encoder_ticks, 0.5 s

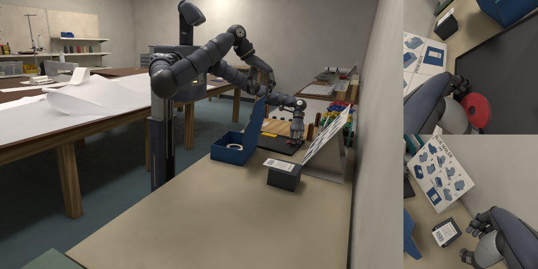R joints 80 52 -50 113 76 -90 29, 520 -201 1176, 0 0 -100, 91 42 0, 31, tips 15 24 124, 21 70 125, 4 70 126, -13 71 121, -28 72 109. L joints 50 41 -53 55 99 -72 -82, 584 306 819, 0 0 -100, -18 98 0, 92, tips 15 6 124, 21 -101 125, 4 -100 125, -13 -100 122, -28 -101 104. Torso joints 733. Base. Camera 828 -1177 1347, -46 82 -34, 86 50 3
2954,2645,1474,3330,2917,1030,2381,31,15,24,124,21,70,125,4,70,126,-13,71,121,-28,72,109,2621,2517,1439,2674,3176,1233,1110,92,15,6,124,21,-101,125,4,-100,125,-13,-100,122,-28,-101,104,733,0,0,2048

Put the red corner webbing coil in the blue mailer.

2954,2645,1474,3330,2917,1030,2381,31,15,24,124,21,70,125,4,70,126,-12,71,121,-28,72,109,2621,2517,1439,2675,3175,1234,1111,76,15,-3,124,21,-92,125,4,-91,125,-13,-92,122,-28,-95,107,733,0,0,2048
